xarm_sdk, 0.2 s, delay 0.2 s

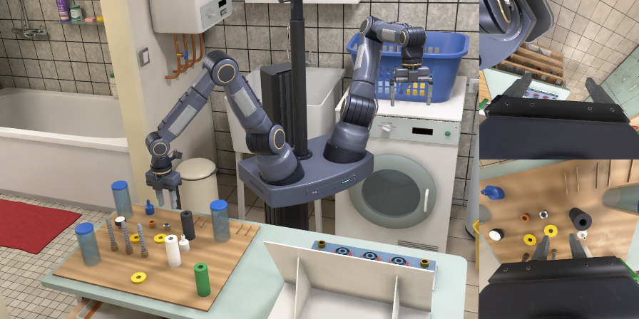R 56 -586 146, 1 0 -100, 81 58 1, 40. L 247 280 353, 17 -11 -98, 56 83 0, 110. Base. Camera 1595 -1024 1125, -80 37 -47, 46 89 -8
right.set_servo_cartesian([56.2, -586.4, 146.1, 179.6, 0.0, 125.6])
right.set_gripper_position(306)
left.set_servo_cartesian([246.7, 279.9, 353.1, 180.0, 11.6, 145.7])
left.set_gripper_position(850)
base.move(0.0, 0.0, 0.0)

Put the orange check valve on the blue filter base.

right.set_servo_cartesian([-28.3, -619.9, 117.0, 180.0, 0.1, 129.7])
base.move(0.0, 0.1, 0.0)
